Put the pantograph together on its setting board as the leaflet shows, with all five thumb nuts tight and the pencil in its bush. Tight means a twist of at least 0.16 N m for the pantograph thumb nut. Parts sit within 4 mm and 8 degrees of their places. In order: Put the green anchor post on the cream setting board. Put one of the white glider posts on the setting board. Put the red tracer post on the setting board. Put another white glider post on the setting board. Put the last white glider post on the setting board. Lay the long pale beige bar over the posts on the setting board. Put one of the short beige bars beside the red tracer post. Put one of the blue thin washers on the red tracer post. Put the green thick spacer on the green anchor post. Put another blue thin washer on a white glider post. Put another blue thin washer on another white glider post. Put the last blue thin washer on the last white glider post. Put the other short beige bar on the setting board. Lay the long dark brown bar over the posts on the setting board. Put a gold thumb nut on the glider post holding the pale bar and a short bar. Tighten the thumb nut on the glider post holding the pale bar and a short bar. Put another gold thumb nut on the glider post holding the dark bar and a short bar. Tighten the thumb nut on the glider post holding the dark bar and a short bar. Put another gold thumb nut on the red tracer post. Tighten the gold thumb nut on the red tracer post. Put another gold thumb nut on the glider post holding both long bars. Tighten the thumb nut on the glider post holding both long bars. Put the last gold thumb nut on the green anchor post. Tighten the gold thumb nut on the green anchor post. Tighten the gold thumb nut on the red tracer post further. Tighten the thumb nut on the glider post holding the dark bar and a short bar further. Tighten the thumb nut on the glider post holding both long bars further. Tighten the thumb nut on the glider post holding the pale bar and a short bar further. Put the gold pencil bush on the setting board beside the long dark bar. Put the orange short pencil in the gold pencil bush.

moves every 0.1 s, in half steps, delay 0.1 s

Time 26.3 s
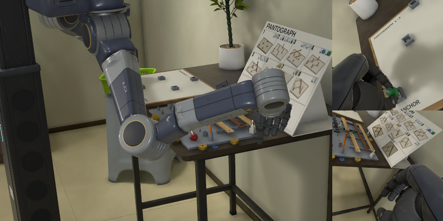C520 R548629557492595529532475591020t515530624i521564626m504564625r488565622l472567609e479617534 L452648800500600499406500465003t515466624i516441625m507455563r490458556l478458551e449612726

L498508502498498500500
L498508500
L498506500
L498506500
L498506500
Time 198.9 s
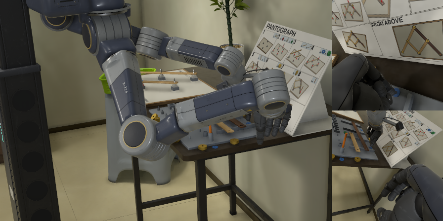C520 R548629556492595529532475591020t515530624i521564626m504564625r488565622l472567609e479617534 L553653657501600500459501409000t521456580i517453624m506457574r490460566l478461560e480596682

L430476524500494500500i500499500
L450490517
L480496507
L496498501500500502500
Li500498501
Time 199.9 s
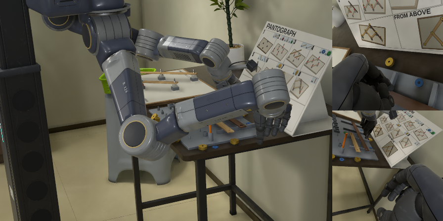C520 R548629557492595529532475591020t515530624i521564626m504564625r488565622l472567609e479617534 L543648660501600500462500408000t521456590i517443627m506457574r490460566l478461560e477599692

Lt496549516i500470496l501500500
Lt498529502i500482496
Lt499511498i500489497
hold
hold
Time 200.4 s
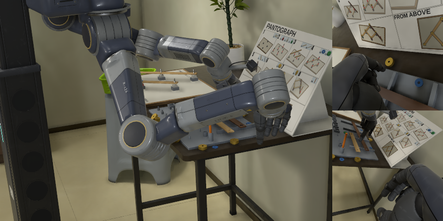C520 R548629557492595529532475591020t515530624i521564626m504564625r488565622l472567609e479617534 L543648660501600500462500408070t515511623i515395624m506457574r490460566l479461560e477599692

L461500513500498500500t500492501i500504501
L422500526500496500500t500485501i500511502e472530552
L409500532500494500500t500485499i500511502e467532557
L413500529500494500500t500488494i500514496e467528547
L429504521500494502500t501489487i500511492e480506543
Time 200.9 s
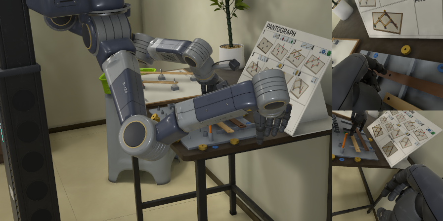C520 R548629557492595529532475591020t515530624i521564626m504564625r488565622l472567609e479617534 L531648664502600500464500407053t515499624i515404626m506457574r490460566l479461560e472604701

L446508516t501489484i500511486e493484539
L463512513t501490488i501510486e497486526
L478514508t501487493i501510490
L489508504t501490498i501510495
L496502501t500495499i501509499
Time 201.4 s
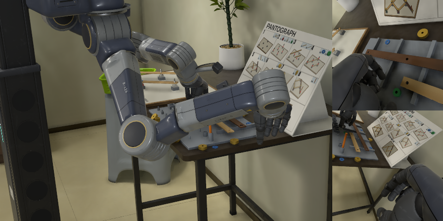C520 R548629557492595529532475591020t515530624i521564626m504564625r488565622l472567609e479617534 L518651668501600500467500406023t517479607i516425608m506457574r490460566l479461560e468604710

Li501505500
Lt500501500i501504500
hold
Lt501498500i500502500
Lt500500499
L498506502t500497499i500504499m500500498r500500498l500500498
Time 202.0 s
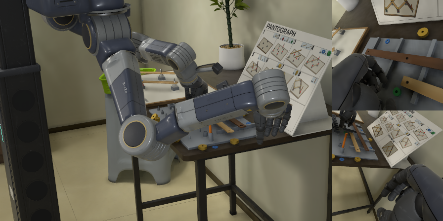C520 R548629557492595529532475591020t515530624i521564626m504564625r488565622l472567609e479617534 L518651668501600500467500406017t517476606i518433608m506457574r490460566l479461560e468605710

L499518504502506500500t499500500i500501500m500499500r500501500l500500499
L500526508502510498500t500497500i500503499m500500499r500500499l500500499
L500526508502512498500i500498500m500500501r500500501l500500501
L499522504t501498500m500500501
L500516502500504500500
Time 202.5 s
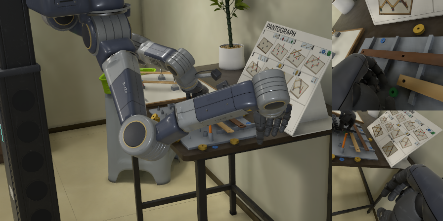C520 R548629557492595529532475591020t515530624i521564626m504564625r488565622l472567609e479617534 L518655669501600501462501407013t517474606i518435607m506457573r490460565l479461559e466606711

L498512502
L498508502
L496506501
hold
L498500500
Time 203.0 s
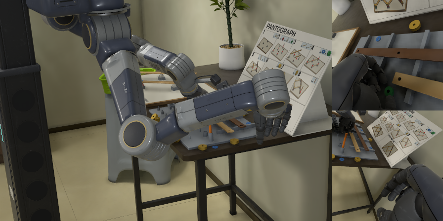C520 R548629557492595529532475591020t515530624i521564626m504564625r488565622l472567609e479617534 L518660670501600501459501409012t518472606i518433607m506456574r490460566l478461560e465607711

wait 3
L498500502
hold
L498502500
L498502500
hold
L498502502
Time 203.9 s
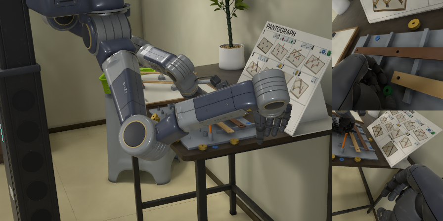C520 R548629557492595529532475591020t515530624i521564626m504564625r488565622l472567609e479617534 L518660670501600501459501409012t518472606i518433607m506456574r490460566l478461560e465608711

hold
L498502502
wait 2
Lt500496501i500504501
hold
Li500504501
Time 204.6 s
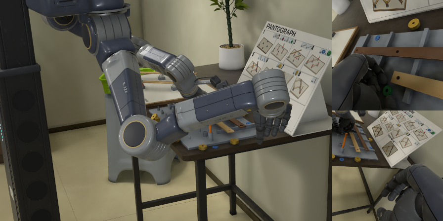C520 R548629557492595529532475591020t515530624i521564626m504564625r488565622l472567609e479617534 L518660670501600501459501409010t518471606i518435607m506456574r490460566l478461560e465608711

Lt500497500i500505500
hold
Li501505500
Lt500501500i500501500
L498496500t500499499i500502499m500500498r500500498l501500498
L498490500m500500497r500500497
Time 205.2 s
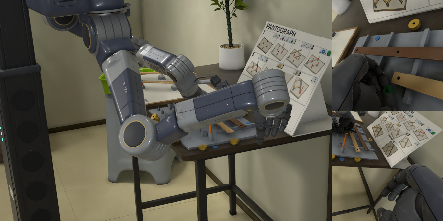C520 R548629557492595529532475591020t515530624i521564626m504564625r488565622l472567609e479617534 L518660670501600501460501409005t518468606i518440608m506457574r490460566l478461560e465608711

L498478500t501496498i501504498m500500497l501500497
L496462501i501504499m500500497r500500497
L492444509t500497499m500500497r500500497l500500498
L488426520500498500500m500500497l500500498e514458523
L478428543500496500500m500500497r500500497l500500498e509436549
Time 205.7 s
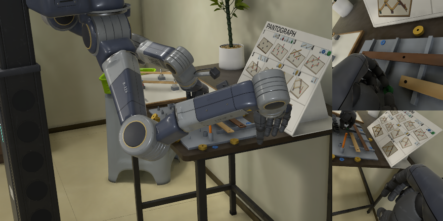C520 R548629556492595529532475591020t515530624i521564626m504564625r488565622l472567609e479617534 L518652670501600501459501409004t518467606i519440608m506456570r490460562l479461556e466606712

L462452570500494500500m500500497l500499498e482444574
L452478591500494500500e461446586
L449492596500494500500m500499498r500499499l500499498e451436588
L449496596e443424585
L450498594500496502500e437422576
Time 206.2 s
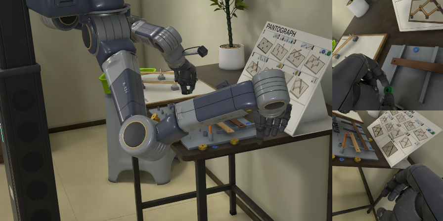C520 R548629557492595529532475591020t515530624i521564626m504564625r488565622l472567609e479617534 L508642689502600501464502407004t518467606i519440608m506456566r490460559l479460553e460590731

L450500594500494502500r499499499l500499499e424442567
L451500597500494500500t500496499i500505498e409464560
L449500598500494500500e401474551
L449498598500494502500e394478543
L449498596500496500500e392476533
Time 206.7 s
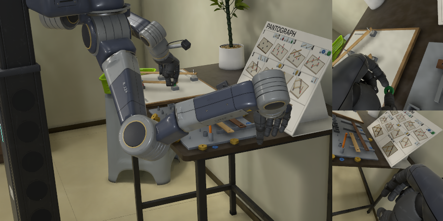C520 R548629557492595529532475591020t515530624i521564626m504564625r488565622l472567609e479617534 L495642715501600501468501405004t518468607i518441608m506455565r490459558l478458552e438576749

L449500596500496500500e388482524
L449498596500494500500e388490514
L449498596500494500500e393484504
L450498594e403476496
L451498597502496500500e412474492
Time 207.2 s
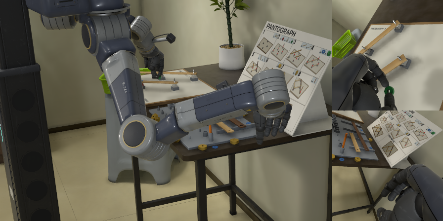C520 R548629557492595529532475591020t515530624i521564626m504564625r488565622l472567609e479617534 L482642742501600500473500404004t517468607i518441608m506455565r490459558l478458552e407571755

L449500596500494500500e421480485
L449498596500494500500e428482482
L450498594500494500500e434484482
L450500594500494500500e446486482
L450498594500494498500e457490482
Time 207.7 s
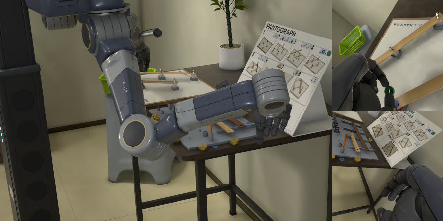C520 R548629557492595529532475591020t515530624i521564626m504564625r488565622l472567609e479617534 L468641768500600500477500403004t517468607i518441608m506455565r490459558l478458552e386565751

L449498596e461492482
L452500593500496500500e472494487
Re500496502 L456502583500496500500e485496493
L463504568502496500500e493500497
L472508552502496498500
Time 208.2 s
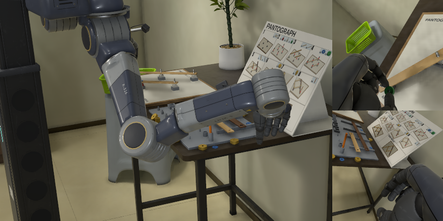C520 R548628557492595529532475591020t515530624i521564626m504564625r488565622l472567609e479618534 L456642793501600499481499402004t517468607i518441608m506455565r490459558l478458552e377563747

L482514531
L491514515
L497514504
hold
hold
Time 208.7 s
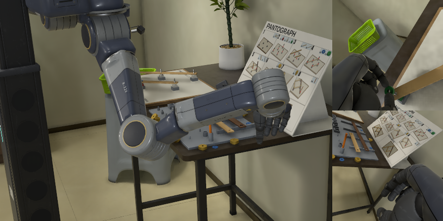C520 R548628557492595529532475591020t515530624i521564626m504564625r488565622l472567609e479617534 L451645801501600500483500402004t517468607i518441608m506455565r490459558l478458552e376565747

hold
hold
hold
L498498498t501495497r500499499
hold
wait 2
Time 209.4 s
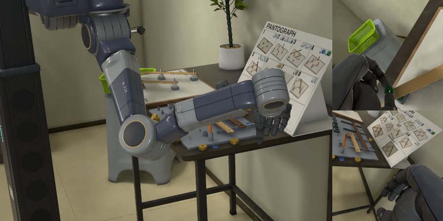C520 R548628557492595529532475591020t515530624i521564626m504564625r488565622l472567609e479617534 L452645801501600500483500402004t518468607i518441608m506455565r490458557l478458552e376566747

L498502500500500502500
L495504503499500504500
L495506503499500504500
L498506502
L498506500500500502500
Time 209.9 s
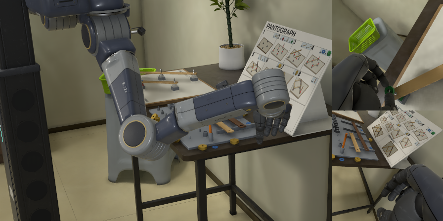C520 R548629557492595529532475591020t515530624i521564626m504564625r488565622l472567609e479617534 L451646802499600500483500402004t518467607i518441608m506455565r490458557l478458552e377566747

L498506500
L498506500
L498504500
L498504498
L498504498
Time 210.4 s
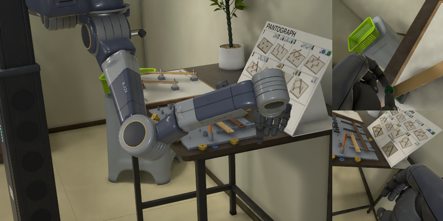C520 R548629557492595529532475591020t515530624i521564626m504564625r488565622l472567609e479617534 L451648802498600499483499402004t518467607i518441608m506455565r490458557l478458552e378567748

L498504500
L498504500
L500506500
L500506500
hold
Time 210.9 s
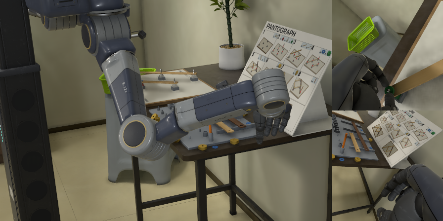C520 R548628557492595529532475591020t515530624i521564626m504564625r488565622l472567609e479617534 L451650802498600500483499402004t518467607i518441608m506455565r490458557l478458552e378568748

hold
hold
Lt500498499i500502499
Lt499500500i500501500
Lt500502500i500498500
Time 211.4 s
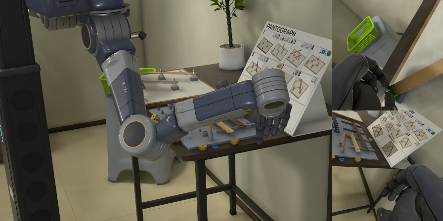C520 R548629557492595529532475591020t515530624i521564626m504564625r488565622l472567609e479617534 L451650802498600500483499402004t518467607i518441608m506455565r490458557l478458552e378568748

Lt500504501i499497500
Lt500505501i499495500
Lt500506501i499492500m500501504r500502502l500501502
Lm500500506r500501504l501502505
Lt500502499m500500506l500501504
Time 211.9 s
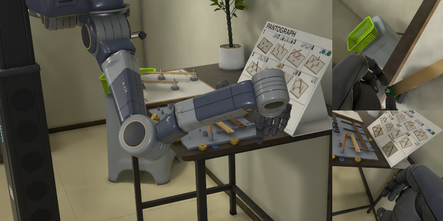C520 R548628557492595529532475591020t515530624i521564626m504564625r488565622l472567609e479617534 L451650802498600500483499402012t518473608i517436608m506456565r490458557l478459552e378568748

Lt499500499m500500505r500500502
Lm500501504r500500502l500500502
Lr500500502
Lr500500502
Lr500500502l500500502
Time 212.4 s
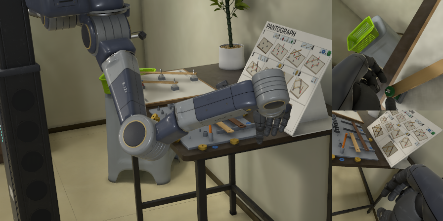C520 R548629557492595529532475591020t515530624i521564626m504564625r488565622l472567609e479617534 L451650802498600500483499402015t517475607i517431608m506457574r490459563l478460557e378568748

Lr500500502
Lr500500502l501500501
L501486494r500500502e502488502
L509462485500504500500l501501501e500472500
Re500500500 L525454464500514500500r500501501e498468498
L543468435500526498500e498478498
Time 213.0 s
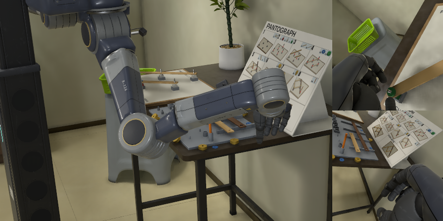C520 R548628557492595529532475591020t515530624i521564626m504564625r488565622l472567609e479616535 L453645800498600500480499402015t517475607i517431608m506457574r490459566l479461559e378565748

L557488415500534500500e507490503
L561496412500536500500e515498507
L564504410500538498500e521502510
L564506410498538500500e528508511
L563502412498536500500e532504514
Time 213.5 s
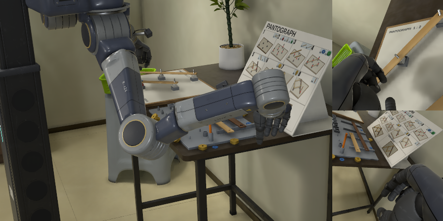C520 R548629557492595529532475591020t515530624i521564626m504564625r488565622l472567609e479617535 L467643779499600501453500412015t517475607i517431608m506457574r490460566l479461560e380563749

L562504410498536500500e536506515
L562502410500538498500e546506515
L562506408500538498500e548514515
L562502410498536500500e556510515
L561502412498536500500e561508513
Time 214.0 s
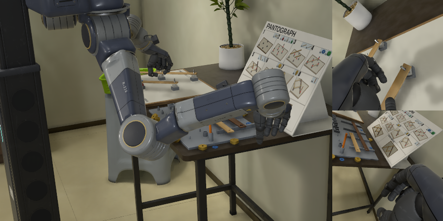C520 R548628557492595529532475591020t515530624i521564626m504564625r488565622l472567609e479617534 L486644752499600501423500436015t517475607i517431608m506457574r490460566l479461560e391565753

L563502412500536498500e567512513
L564502410500538498500e574512508
L564502410498538500500e579506505
L562504410498536500500e582506499
L560504409500536498500e580508495
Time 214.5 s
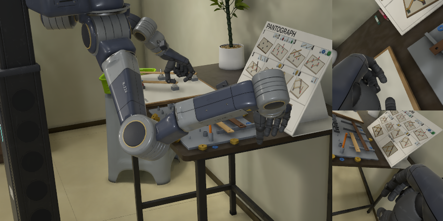C520 R548629557492595529532475591020t515530624i521564626m504564625r488565622l472567609e479617534 L504645727499600500406499466015t517475607i517431608m506457574r490460566l479461560e411567755

L560504409500536498500e583506489
L562502410498536500500
L561502412498538500500
L563502412498538498500e585502471
L563500412498536498500e586496465
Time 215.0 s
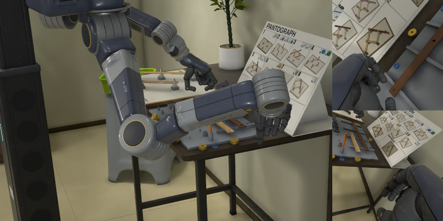C520 R548629557492595529532475591020t515530624i521564626m504564625r488565622l472567609e479617534 L519646704499600500400499497015t517475607i517431608m506457574r490460566l479461560e434568751

L561500412500536500500e585500457
L562500410500536500500e580502454
L562502410498536498500e575508449
L561502412498538498500e572518442
L561502414498538498500e569526436
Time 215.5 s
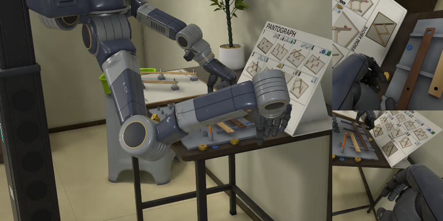C520 R548629556492595529532475591020t515530624i521564626m504564625r488565622l472567609e479617534 L538647677499600500406499535015t517475607i517431608m506457574r490460566l479461560e457569739

L559504413498536498500
L553504424500532498500
L542506439500526500500
L528510458498518500500
L515516476498510498500
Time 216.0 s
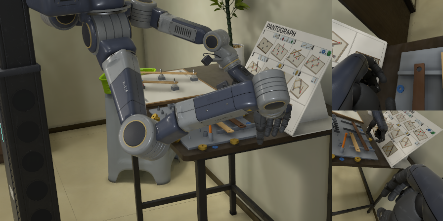C520 R548629556492595529532475591020t515530624i521564626m504564625r488565622l472567609e479617535 L553649656499600499420499560015t517475607i517431608m506457574r490460566l479461560e472577722

L506512491500506498500
L500506498
L498500500
hold
hold
hold
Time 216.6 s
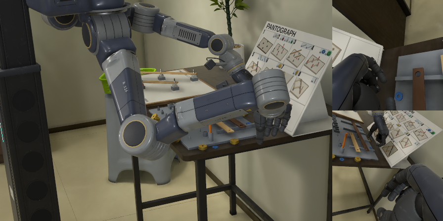C520 R548629557492595529532475591020t515530624i521564626m504564625r488565622l472567609e479617535 L554651654499600499423500563015t517475607i517431608m506457574r490460566l479461560e474581718

hold
L497498504
hold
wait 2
L496510501498500498500
L494522501e498512500
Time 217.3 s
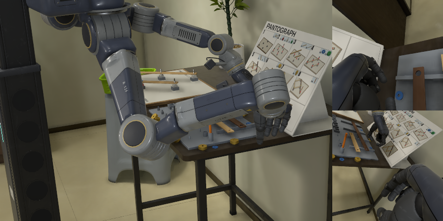C520 R548629557492595529532475591020t515530624i521564626m504564625r488565622l472567609e479617535 L554651654499600499423500563015t517475607i517431608m506457574r490460566l479461560e474581718

L493526503498498498500e498512500
L496524501e501512496
L498520502
L498514500
L498508500
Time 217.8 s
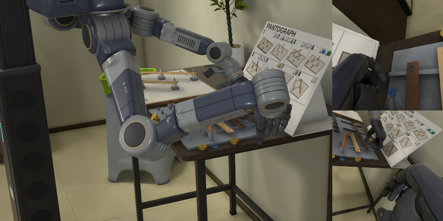C520 R548629557492595529532475591020t515530624i521564626m504564625r488565622l472567609e479617534 L554658655500600498422502563015t517475607i517431608m506457574r490460566l479461560e473584718

L498506502
L498504502
L498502500
hold
hold
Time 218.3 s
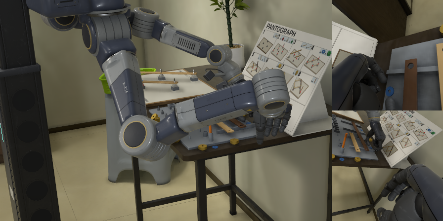C520 R548629557492595529532475591020t515530624i521564626m504564625r488565622l472567609e479617534 L554660655501600498422502563015t517475607i517431608m506457574r490460566l479461560e473586717

hold
L498500502
hold
hold
L498502500
hold
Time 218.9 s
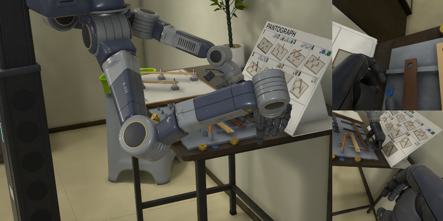C520 R548629557492595529532475591020t515530624i521564626m504564625r488565622l472567609e479617534 L554660655501600498422502563015t517475607i517431608m506457574r490460566l479461560e473586717

L496502501
L496502501
hold
Lt501501500
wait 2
Lt501495500i501505500
Lt500495500
Li501505500
Li500505500
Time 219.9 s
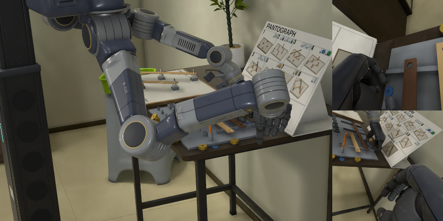C520 R548629557492595529532475591020t515530624i521564626m504564625r488565622l472567609e479617534 L554660655501600498422502563011t518472606i518435608m506457574r490460566l479461560e473586717

Li500505500
Lt500498500i500505500
Lt500497500i500505500
L498494502t500496500i500505500
L498488502t500501500i500501500
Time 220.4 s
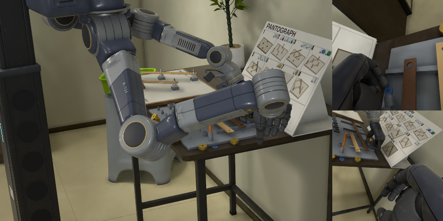C520 R548629557492595529532475591020t515530624i521564626m504564625r488565622l472567609e479617534 L554660655501600498422502563005t517469606i518441608m506457574r490460566l479461560e473586717

L498476502t501498498i501502498m500500499r500500499l500500499
L498462502t501497497i501503497m500500497r500500497l501500497
L495444507t501495498i501504498
L492426519500494500500m500500497r500500497e496454524
L486430542500490500500m500500497r500500497l500500497e482448539
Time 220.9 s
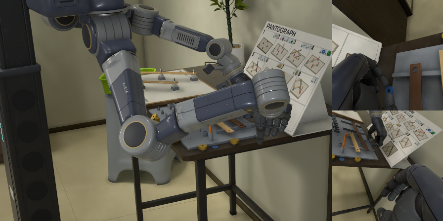C520 R548629556492595529532475591020t515530624i521564626m504564625r488565622l472567609e479617534 L553652655501600498422502563004t518468606i519441608m506457572r490460564l479461557e472582719

L477452571500490500500m500500497
L471476592500490500500m500500497r500500497
L467490600500490502500t499497498m500500497r500499497l500499498e444494559
L467498600500488502500e448496551
L467498600500488500500e446498547
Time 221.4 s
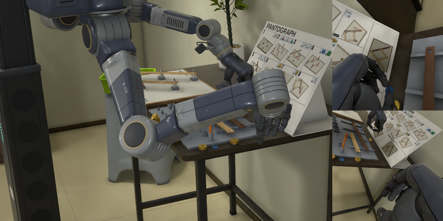C520 R548629557492595529532475591020t515530624i521564626m504564625r488565622l472567609e479617534 L549641672501600499417502556004t518468607i519441608m506457568r490460560l479461555e462574734

L467498600500490500500t500497498m500499498r500499499l500499499e441506544
L469496600500490500500e442506538
L467500600500490502500e445506532
L469498600502488502500r500499499e446504529
L469498600502488500500e447508525
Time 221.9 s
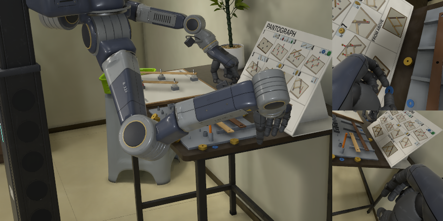C520 R548629557492595529532475591020t515530624i521564626m504564625r488565622l472567609e479617534 L540641702501600498411501546004t517467607i519441608m506456565r490459558l478459553e446574746

L469498602500490500500e447512521
L469498602500490500500e450510517
L469498600500488502500e459508513
L471498602500488502500e464508509
L469498600500490500500e466510508
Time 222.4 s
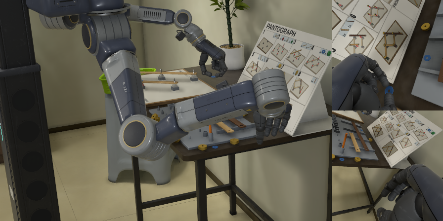C520 R548629557492595529532475591020t515530624i521564626m504564625r488565622l472567609e479617534 L532641729500600499407501536004t517467607i519441608m506456564r490458557l478459552e432577751

L469498600500490500500e471512505
L469500602502488500500e477508504
L467502602502488500500e483506503
L467500600500490500500e489504502
L470500594500490500500
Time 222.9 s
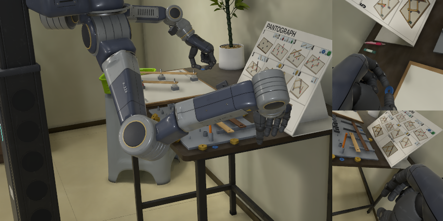C520 R548629557492595529532475591020t515530624i521564626m504564625r488565622l472567609e479617534 L525641754500600499404501527004t517467607i519441608m506456564r490458557l478459552e424579753

L472500586502490500500
L477504571502492502500
L484510552500494500500
L490514531500496500500
L493516515
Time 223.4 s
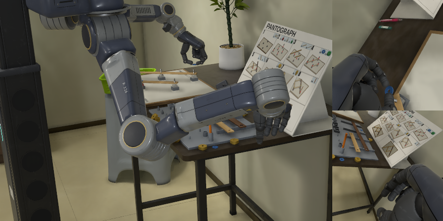C520 R548628557492595529532475591020t515530624i521564626m504564625r488565622l472567609e479617534 L518642779500600499402500518004t517467607i519441608m506456564r490458557l478459552e424581752

L497514506
L498506500
hold
hold
hold
